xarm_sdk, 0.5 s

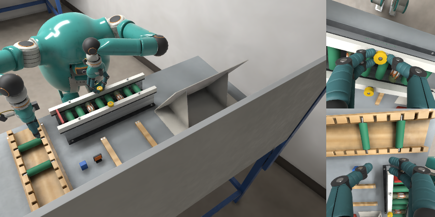R 482 -332 184, 1 0 -100, -100 0 -1, 32, tips 0 -25 145, 12 24 146, -12 24 146. L 336 -10 127, -1 1 -100, -22 97 1, 21, tips 0 20 146, 12 -18 147, -12 -18 146. Base. Camera 1207 -290 984, -52 40 -75, 56 82 5
right.set_servo_cartesian([482.3, -331.9, 184.2, -179.7, -0.1, -90.3])
right.set_gripper_position(216)
right.move_thumb(0.0, -25.1, 145.4)
right.move_index(11.5, 24.2, 146.4)
right.move_middle(-11.5, 24.1, 146.3)
left.set_servo_cartesian([336.1, -10.1, 127.4, 179.6, -0.5, -167.0])
left.set_gripper_position(141)
left.move_thumb(0.0, 20.3, 145.8)
left.move_index(11.5, -17.6, 146.7)
left.move_middle(-11.5, -17.9, 146.3)
base.move(0.0, 0.0, 0.0)

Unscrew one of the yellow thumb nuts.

right.set_servo_cartesian([482.4, -332.2, 183.9, -179.7, -0.1, -90.3])
right.set_gripper_position(219)
right.move_thumb(0.0, -25.3, 145.4)
right.move_index(11.5, 24.3, 146.3)
right.move_middle(-11.5, 24.2, 146.2)
left.set_servo_cartesian([336.8, -10.5, 127.1, 179.4, -0.4, -164.0])
left.set_gripper_position(4)
left.move_thumb(0.0, -9.5, 130.5)
left.move_index(11.5, 5.2, 137.1)
left.move_middle(-11.5, 4.0, 137.4)
base.move(0.0, 0.1, 0.0)
